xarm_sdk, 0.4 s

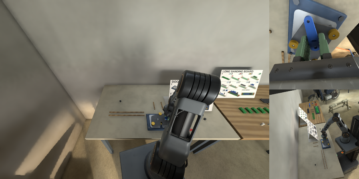R 327 -214 952, 0 -1 -100, -97 -25 1, 23. Base. Camera 20 145 1615, 71 -19 -68, -26 -97 0
arm.set_servo_cartesian([326.7, -213.6, 952.5, 179.6, -0.3, -75.4])
arm.set_gripper_position(209)
base.move(0.0, 0.0, 0.0)

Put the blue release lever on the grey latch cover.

arm.set_servo_cartesian([327.9, -212.5, 946.4, 179.7, -0.3, -75.2])
arm.set_gripper_position(4)
